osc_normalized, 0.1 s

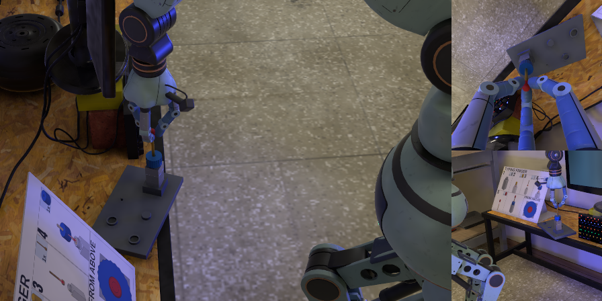R 473 -107 165, 3 0 -100, 83 56 2, 6, tips 0 -12 146, 9 6 146, -9 5 146. Camera 87 908 1102, 17 -72 -67, -97 -25 2

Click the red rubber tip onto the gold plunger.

[0.000, 0.000, 0.000, 0.000, 0.000, 0.000, 1.00, 0.000, 0.000, 0.000, 0.000, 0.000, 0.000, 0.000, 0.000, 0.000]
